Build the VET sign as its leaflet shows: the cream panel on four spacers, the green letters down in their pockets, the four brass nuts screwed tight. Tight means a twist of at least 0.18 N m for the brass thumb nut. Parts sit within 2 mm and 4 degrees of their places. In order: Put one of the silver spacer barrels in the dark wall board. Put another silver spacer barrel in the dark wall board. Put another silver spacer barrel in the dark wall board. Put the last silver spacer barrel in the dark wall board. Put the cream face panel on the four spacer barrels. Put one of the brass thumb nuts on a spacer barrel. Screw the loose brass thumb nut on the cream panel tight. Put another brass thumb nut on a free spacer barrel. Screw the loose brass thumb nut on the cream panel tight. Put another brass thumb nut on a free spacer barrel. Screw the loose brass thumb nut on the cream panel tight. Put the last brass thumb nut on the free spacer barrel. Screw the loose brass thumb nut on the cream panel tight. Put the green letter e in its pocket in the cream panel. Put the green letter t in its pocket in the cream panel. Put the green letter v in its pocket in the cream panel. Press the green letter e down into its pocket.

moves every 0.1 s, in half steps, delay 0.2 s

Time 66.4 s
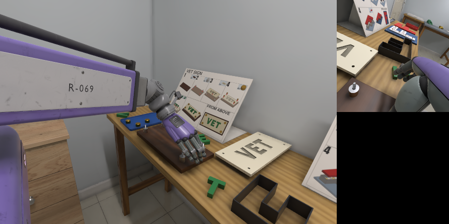C520 R522579379527595515569491429090t515496623i521600620m504601623r488602619l472600600e477528367

R567496521476416494500
R564498522476416494500
R561500520476414494500
R559500521479414496500
R559500521479414496500
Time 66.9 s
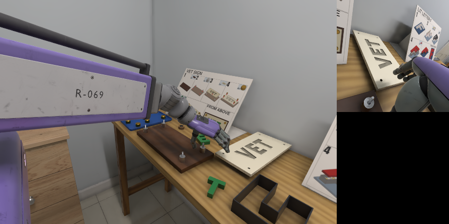C520 R540579385519598510598480501092t515493622i521601620m504601623r488602619l472600599e488529357

R555500522481416498500
R553500520481418498500
R551500518484420499500
R551498518484422499500
R551498520484420501500
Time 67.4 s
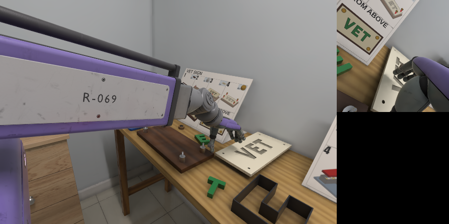C520 R552580391514599504573486567092t515493622i521601620m504601623r488602619l472600599e508528350

R551500522484416501500
R551500522484414503500
R549500523485414505500
R549500523483414505500
R549500523483414507500
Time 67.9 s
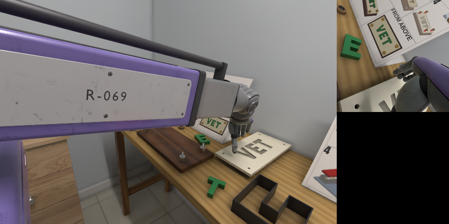C520 R564581396512599498513500599092t515493622i521601620m504601623r488602619l472600599e536526353

R547502523484414509500
R547500521484416511500
R541500520486424511500
R534500516487438509500
R520498510493460505500
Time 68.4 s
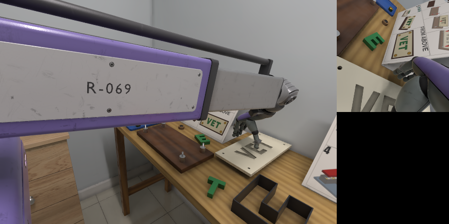C520 R575581401509599492451511587092t515493622i521601620m504601623r488602619l472600599e567525368

hold
hold
hold
hold
R502512498500500500500
R503522495
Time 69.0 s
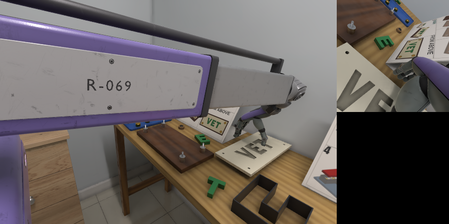C520 R577581402508599490437513576092t515493622i521601620m504601623r488602619l472600599e573525373

R503528495
R501522496
R499520496
R499518496
hold
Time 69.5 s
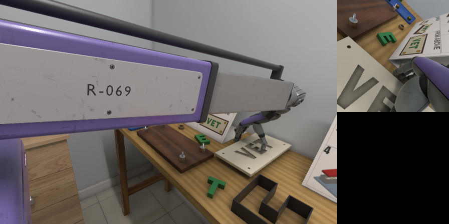C520 R578588402508599490437513576092t515493622i521601620m504601623r488602619l472600599e574530373

R500502498
hold
Rt500505500i500497501m500496500r500496500l500498501
Rt500506500i500496501m500495500r500494500l500497502
Rt500506500i500496501m500495500
Rt499500500i500501500m500495500r500495500l500498501
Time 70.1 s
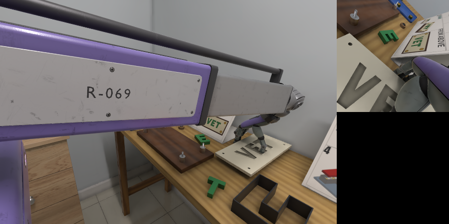C520 R578589402508599490437513576087t516496622i521599621m504598623r488598619l472597601e574531373

Rt500502500m500499500l500497502
Rt500518501i500494502m500495501
Rt501536498i500485503m500491500r500495501
Rt502548494i500479503m500487500r500493501
Rt502546494
Rt503546492i499478502m501485499l500498501
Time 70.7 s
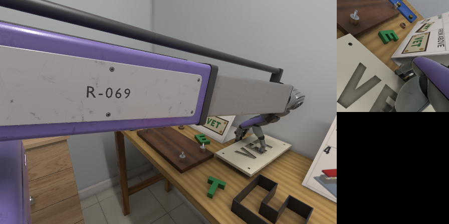C520 R578589402508599490437513576082t515499622i521597621m504596623r488595619l472594602e574531373

Rt502541494i499482502m501486499
Rt502537493i500481502m500486499r500496500l500497501
Rt502539492i500481502
Rt503543490i500477502m500482499r500495500l500496501
Rt503544489i499476501l500496502
Rt503545489i499475502r500494501
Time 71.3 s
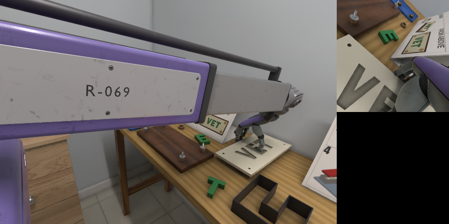C520 R578588402510599489437515576075t515504622i521595622m504594623r488593619l472589604e573530374

Rt503546488
Rt502536493i500481502m500486499r500495500
Rt500513499i500494501m500496500r500499500l500501500
R502504498t500501500i500501500m500501500r500501500
R502500498t500500499i500502500m500502500r500502500l500502499
R502496498t500499500r500502500
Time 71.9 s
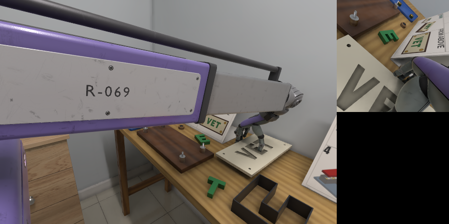C520 R578588402509599489437515576076t515503623i521594622m504594623r487593620l472587605e574530374

R501492496i500501500m500502500r500502500l500502499
R499488496t500498500i500502499m500503500r500503500l500503499
R499488496t500492500i500506498m500506500r500506500l500506498
Rt500490499i500507498m500508500r500507500l500509496
R500494498t500493499m500505499
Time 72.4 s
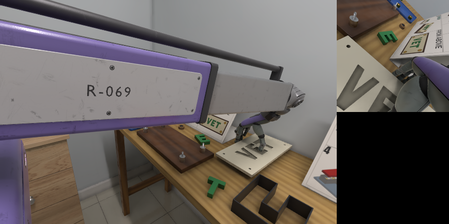C520 R578587402508599490437513576080t515501623i521597621m504597623r487596620l472590604e574529373

Rm500502500
Rm500499500l500502499
Ri500499500
Ri500498501
hold
hold
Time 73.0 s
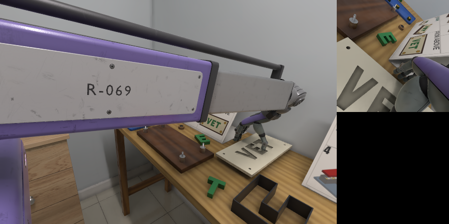C520 R578586402508599490437513576093t515493622i521602619m503602623r487602620l472599600e574529373

R500506498
R499514496
R499518496
R499514496500498500500
R500508498
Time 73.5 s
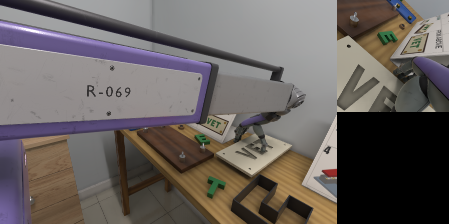C520 R578589401508599490436513576093t515493622i521601620m503602623r487602620l472599600e574531373

hold
Rt500501501
hold
hold
Rt500505500i500497501m501497500r500497500l500498501
Ri500496501m501496500r500495500l500496502
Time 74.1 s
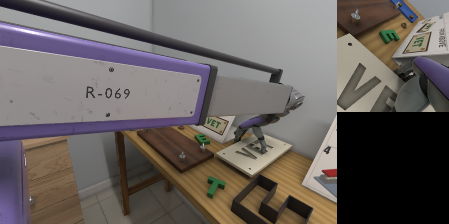C520 R578589401509599490436513576093t515492622i521601620m503602623r487602620l472599600e574531373

Rt500506500i500496501m500496500
R500502498t500506500i500499500m500495500r500496500
Rt500506500i500503499m500495500r500496500l500498501
Rt500506500i500504499m500495500r500496500l500498501
Rt500506500i500504499m500501500r500496500l500497501
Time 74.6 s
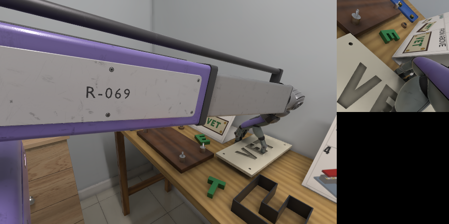C520 R578589401509599489436514576087t515495622i521599620m504596623r487596620l472595602e574531373

Rt500516501i500496501m500496500r500499500l500501500
Rt501531500i500487503m500492500r500498500
Rt502544496i499480504m500487500r500496501
Ri499484503m500487500r500495501
Rt502544494i499483502m500485499r501493501l500498501
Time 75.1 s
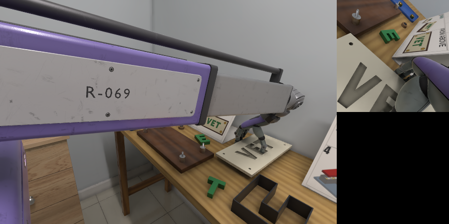C520 R578589401509599489436514576083t515498622i521597621m504595623r487595619l472595602e574531373

Rr501494501
hold
Rm501485499
hold
R500502500
R500498500
R498494500
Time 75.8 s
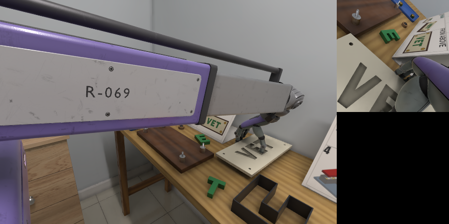C520 R578589401510599488436515575082t515499623i521596621m504595623r488594620l472593603e574531374

R498494498
R500496498t503544489i500477502m500480498r500497500l500498501
R500494498l501495502
R500494498l501494502
hold
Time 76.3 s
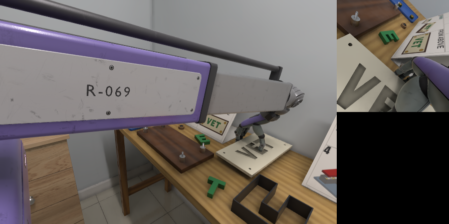C520 R578587401509599489436514575075t516504623i521595622m504593623r488593620l472591604e574530374

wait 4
R498498498
hold
hold
hold
R500494498
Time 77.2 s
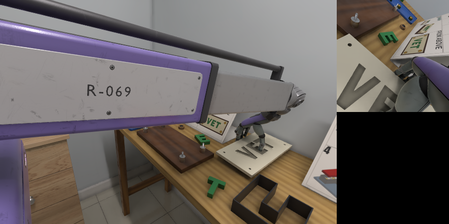C520 R578587401508599490436513576074t515504623i521594622m504593623r488593620l473586605e574529373

R500490498
R500488498
R500488498r500496500
R500490498
hold
Rt502544488r500495500
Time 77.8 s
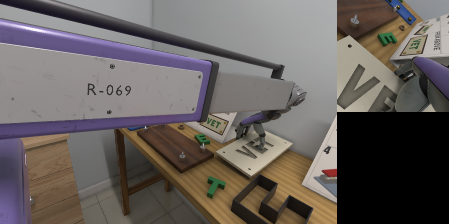C520 R578585401508599490436513576074t516504623i521595622m504593623r488593620l473586605e574528373

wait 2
R498490498t501544488r500494501
R498482498
R500478498
R500478498
hold
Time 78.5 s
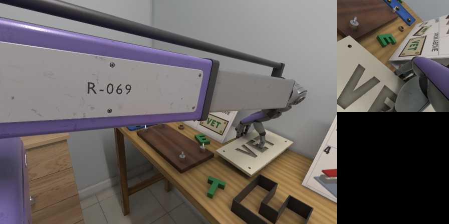C520 R578584401508599490436512576074t516504623i521594622m504593623r488593620l473586605e574526373

hold
R500496498
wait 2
R480484492500504500500
R460470485500510500500
R439456480500516500500
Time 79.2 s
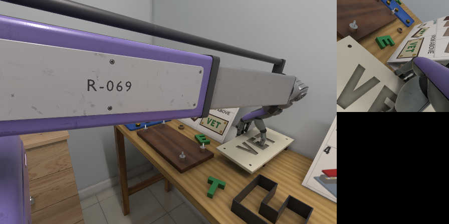C520 R578582401508599490436512576074t516504623i521594622m504593623r488593620l473586605e573524372

R428450476502520502500
R420448475502526502500
R418448478503530504500
R417452482501532504500
R417456484501536504500
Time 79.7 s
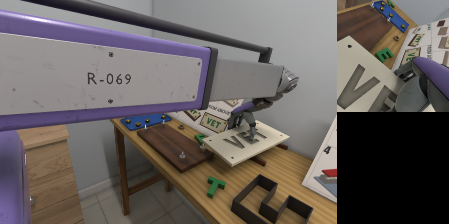C520 R562571397506599490449511586074t516504623i521594622m504593623r488593620l473586605e554515363

R420460487501538504500
R426464488501540504500
R431470493501540504500
R438474496500540502500
R445480499498540502500t500544488i498478502m501481498r501494500l500499500
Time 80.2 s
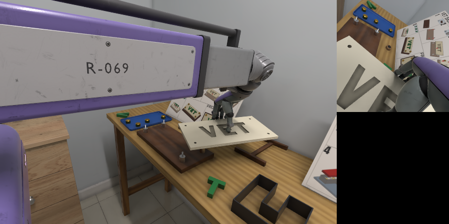C520 R541561394499600491482509598074t516504623i521594622m504593623r488593620l473587605e531508355

R447484502499540504500
R450488504499540504500
R452490505498540502500
R454492507496540503500
R457496511496540503500
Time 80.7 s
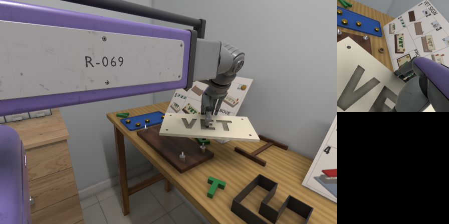C520 R529558394494599491512510599074t515504623i520593622m504592623r488592619l473586605e513505353

R456500517497540505500
R457504521496540503500
R460508524496538503500
R463512528495536503500
R466518533495536503500
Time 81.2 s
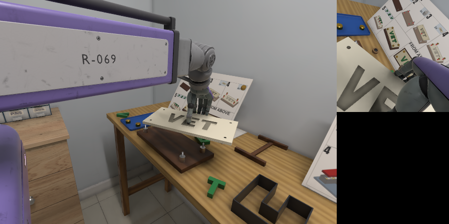C520 R518559399488599491545513589074t515504623i520593622m504592623r488592619l473586605e498505357

R469524539495534503500t502544488i499480501r500493501
R471532549496532503500
R474538554496530503500
R481542547496522503500
R490540533496516503500
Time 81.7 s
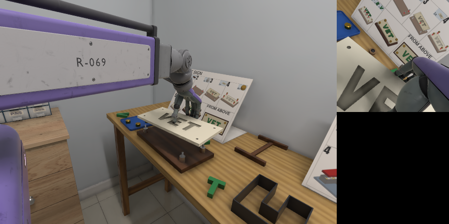C520 R509566410483598491569518570074t515504623i520594622m504592623r488592620l473586605e489510370

R497538515i500480502r500494501
R497530505
R498518498
Rr501495500
hold
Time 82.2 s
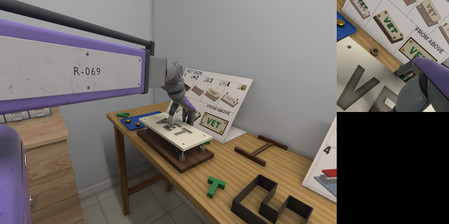C520 R508575415481598491574520564074t515504623i520594622m504593623r488592620l473586605e488517376

R502496498
hold
Rr500494501l499499501
hold
R502496498500502500500
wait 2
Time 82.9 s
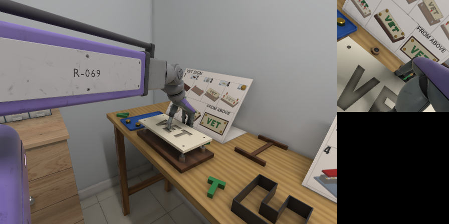C520 R508576415481598491574520564074t515504623i520594622m504593623r488592620l472586605e488517376

hold
R500504498
R500512500
R502514500
R502512498
R502510498
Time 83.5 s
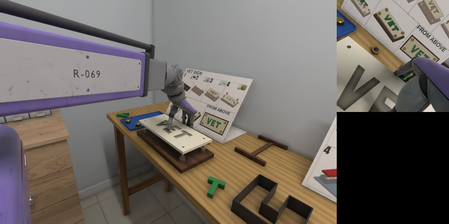C520 R508577415481598491574520564074t515504623i520594622m504593623r488592620l472586605e488519376

R500508498
R500504498
hold
hold
Rt502544488r500495501l500497501
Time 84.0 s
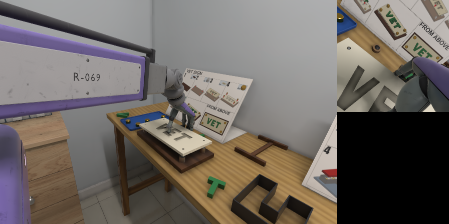C520 R508580415481598491574520564074t515504623i520594622m504593623r488592620l473586605e488521377

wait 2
R500498500502502502500
R498498500r500496500
R498498500500502500500
hold
R498496498
hold
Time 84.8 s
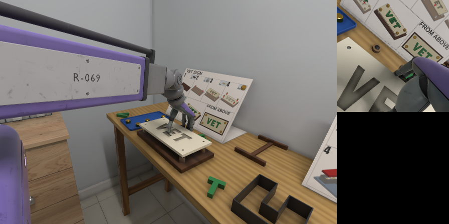C520 R508580415482598491575520563074t515504623i520594622m504592623r488593620l473586605e488521377

R497496496t503544488r500494501l500498500
R499496496
hold
R502496498r500495500
R504496497
hold
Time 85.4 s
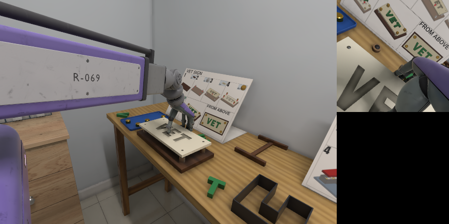C520 R508580415481598491575520563074t515504623i520594622m504592623r487592620l473586605e488521376

R502496500
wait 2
R500498500
hold
R500496498
R500496498
hold
Rt503544488r501494501
hold
R500498498
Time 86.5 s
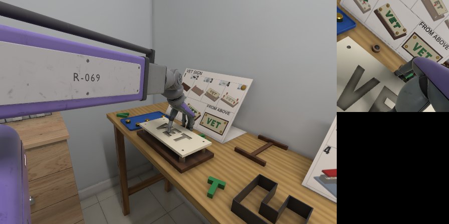C520 R508580415481598491575520563074t515504623i520594622m504592623r488592620l473586605e488521377

R500502498
R500508498500502502500r500495500
R500512498
R500514498t502534494i500485502m500486499r500496500l500499500
Rt501512500i500495501m500495500r500499500
Rt501500500i500501500m500501500r500500501l500501500
Rt500499500r500501500
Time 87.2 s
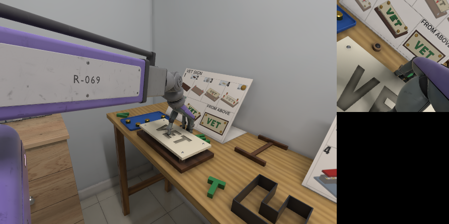C520 R508583415481598491575520563074t515504623i521594622m504593623r488593620l473585605e488524377

Ri500502500m500502500r500502500
Rt500499500l500502499
Rt501497500i500503499m500503500r500504500l500503499
Rt501493499i500506498m500506500l500507497
Rt501488498i500508498m500509500r500509500l500508497
Rm500508500l500508497
